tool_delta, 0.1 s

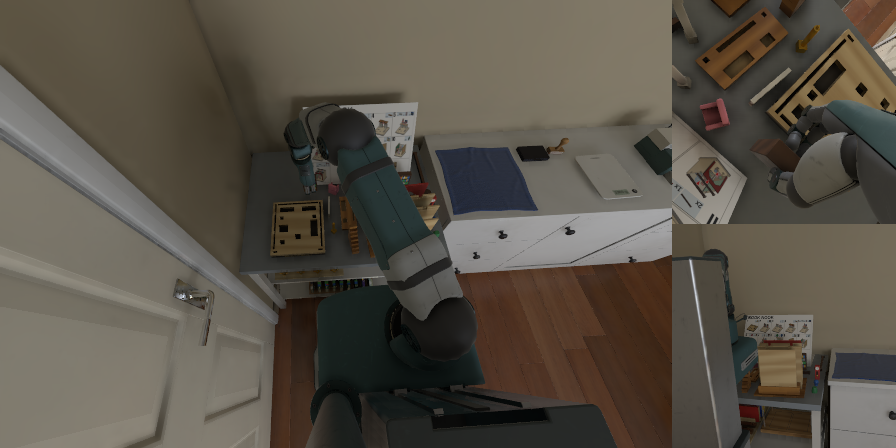R -100 781 632, -6 80 59, 9 60 -80, 13, tips 16 44 120, 23 72 100, 5 74 105. Base. Head -3 61. Camera 1651, 0 88 48, 100 0 0

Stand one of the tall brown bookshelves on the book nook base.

R494519470497502500487t501510496i500498499m500498500 B500500500 E500500
